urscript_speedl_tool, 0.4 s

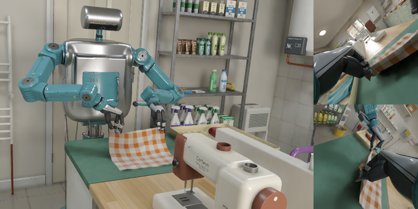R -158 451 1455, 13 99 6, 89 -14 44, 0, tips 14 40 125, 20 47 124, 4 51 126. L 47 453 1543, 19 90 -39, -39 43 81, 0, tips 16 -36 125, 21 -49 125, 4 -49 126. Base. Camera 1417, 2 21 98, 100 -7 0

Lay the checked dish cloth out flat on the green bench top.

speedl(in_tool([0.066, -0.009, 0.067, 0.05, 0.00, -0.02]), a=5) # right
rq_move(255) # right
set_thumb([0.000, 0.000, 0.000]) # right
set_index([0.000, 0.000, 0.000]) # right
set_middle([0.000, 0.000, 0.000]) # right
speedl(in_tool([-0.002, 0.084, 0.032, -0.05, 0.00, 0.00]), a=5) # left
rq_move(255) # left
set_thumb([0.000, 0.000, 0.000]) # left
set_index([0.000, 0.000, 0.000]) # left
set_middle([0.000, 0.000, 0.000]) # left
set_base([0.000, 0.000, 0.000])
